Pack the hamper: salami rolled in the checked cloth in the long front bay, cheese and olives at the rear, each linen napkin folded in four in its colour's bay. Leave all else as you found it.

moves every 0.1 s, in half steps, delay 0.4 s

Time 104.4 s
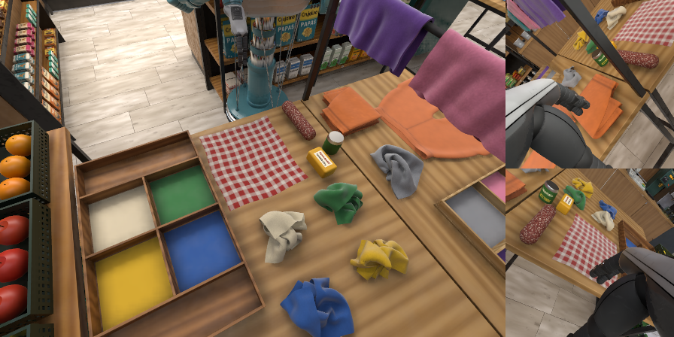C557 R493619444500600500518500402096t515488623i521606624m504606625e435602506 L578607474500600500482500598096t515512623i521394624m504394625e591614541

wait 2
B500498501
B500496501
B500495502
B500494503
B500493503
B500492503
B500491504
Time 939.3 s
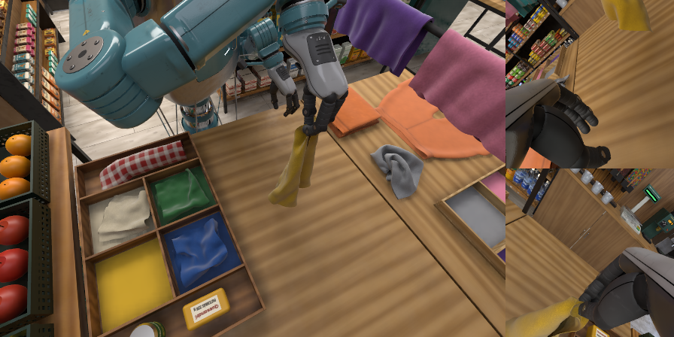C557 R528573316503600492534491406000t512543622i518553625m503551623e457552311 L529635390506600494429508570030t515476624i521430625m504431625e501628470

hold
hold
hold
hold
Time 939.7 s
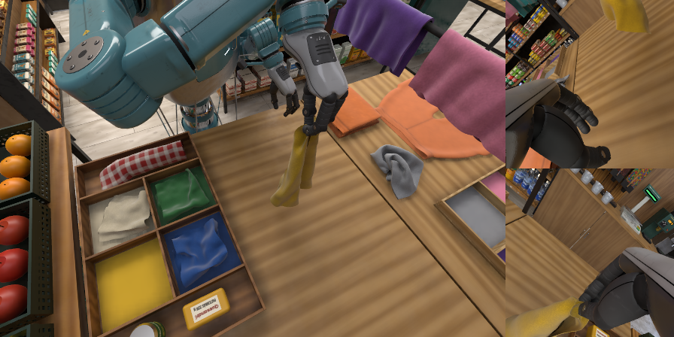C557 R528573316503600492534491406000t512543622i518553625m503551623e457552311 L529635390506600494429508570030t515476624i521430625m504431625e501628470

hold
hold
hold
hold
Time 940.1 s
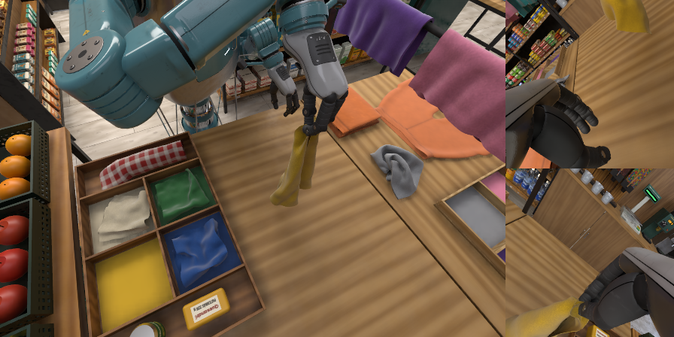C557 R528573316503600492534491406000t512543622i518553625m503551623e457552311 L529635390506600494429508570030t515476624i521430625m504431625e501628470

hold
hold
hold
hold
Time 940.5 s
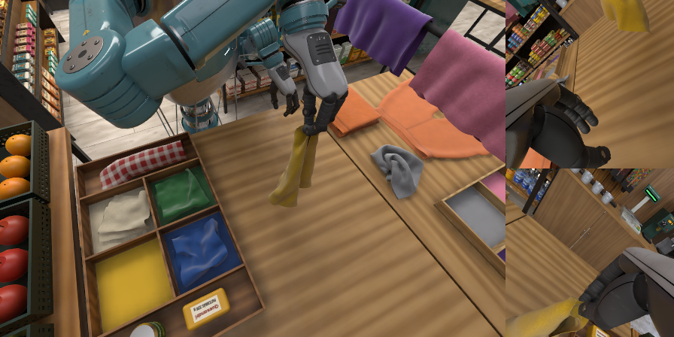C557 R528573316503600492534491406000t512543622i518553625m503551623e457552311 L529635390506600494429508570030t515476624i521430625m504431625e501628470

hold
hold
hold
hold
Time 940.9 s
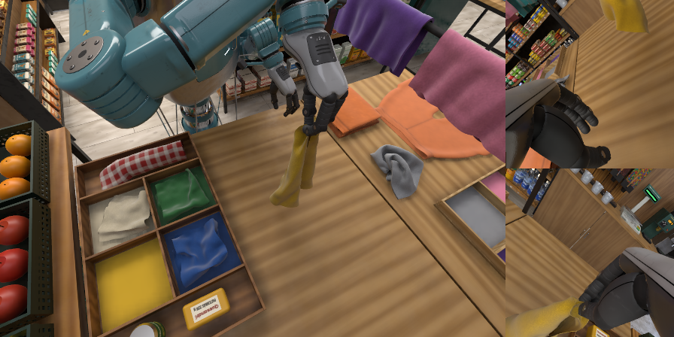C557 R528573316503600492534491406000t512543622i518553625m503551623e457552311 L529635390506600494429508570030t515476624i521430625m504431625e501628470

hold
hold
hold
hold
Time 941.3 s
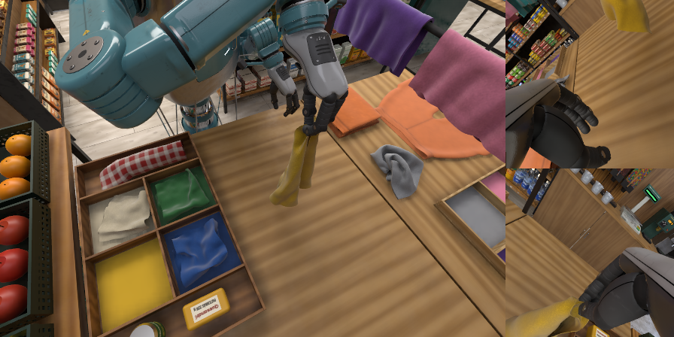C557 R528573316503600492534491406000t512543622i518553625m503551623e457552311 L529635390506600494429508570030t515476624i521430625m504431625e501628470

R502498508500496500500
R504498516500492500500e497488499
R506498524500488500500e495478498
R506498529500486500500e498476501
R508496532500484500500e498476501
R506496533500484500500e496476500
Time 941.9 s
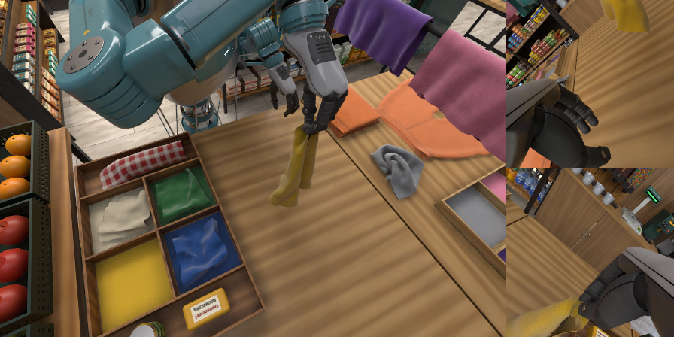C557 R528573318503600492537491407000t512543622i518553625m503551623e457551311 L529635390506600494429508570030t515476624i521430625m504431625e501628470

R506498533500484500500e496474502
R506498533502484499500t506521491e497472504
R506498533502484499500e497474504
R506498533500484500500e502484504
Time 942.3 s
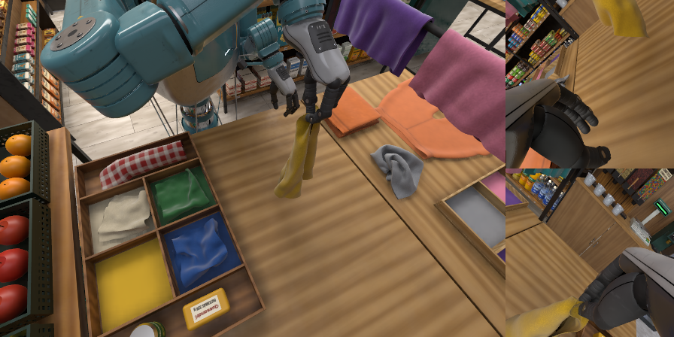C557 R530573323504600492546491411000t512543622i517553625m503551623e457547311 L529635390506600494429508570030t515476624i521430625m504431625e501629470

R506498533500484500500e506494503
R506500533500484500500m501493497e508502503
R506500533502484499500e509500504
R505500536502482499500e506498503
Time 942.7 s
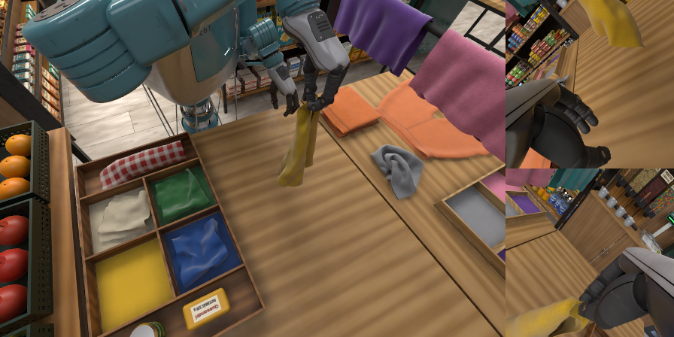C557 R531572331505600492557491418000t512543623i517553625m503551624e457541312 L529635390506600494429509570030t515476624i521430625m504431625e501628470

R504500534500480500500
R506500533501480502500
R506500533501482502500
R506500533500482500500
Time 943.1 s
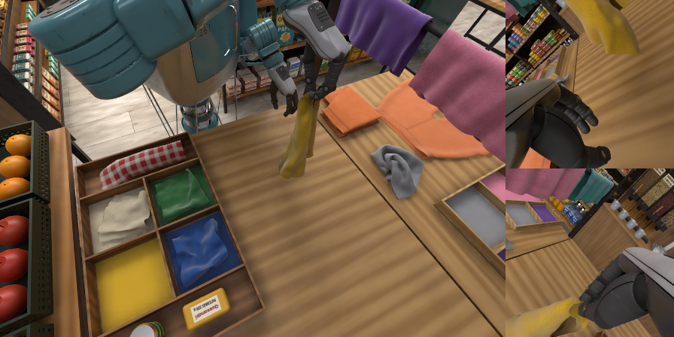C557 R532572339506600493567491426000t512543623i517553625m503551624e458541313 L529635390506600495429508570030t515476624i521430625m504431625e501629470

R506500533502480499500
R506500533503480501500
R503500532501482502500
R504500534500482500500
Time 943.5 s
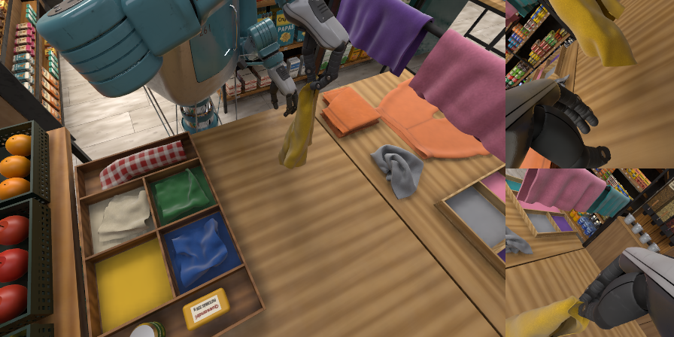C557 R533572346506600494576491436000t512543623i517553625m503552624e460541314 L529635390506600494429508570030t515476624i521430625m504431625e501629470

R504500534500480500500
R505500531501482502500
R504500525501486502500
R503500519500488500500
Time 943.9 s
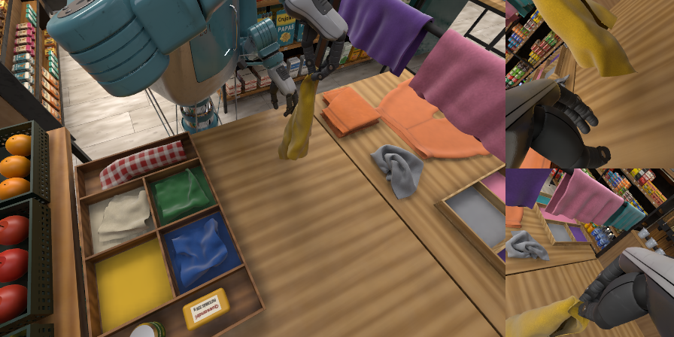C557 R534572353507600496585492447000t512543623i517553625m503552624e462541314 L529635390506600494429508570030t515476624i521430625m504431625e501629470

R501500511
hold
hold
hold
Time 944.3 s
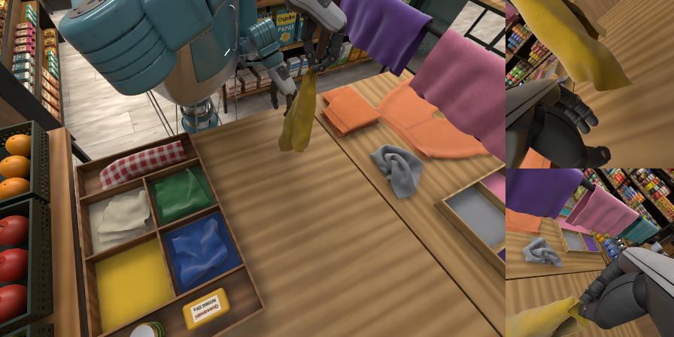C557 R535572359506600497590493458000t512543623i517553625m503552624e464541315 L529635390506600494429508570030t515476624i521430625m504431625e501629470

hold
hold
hold
hold
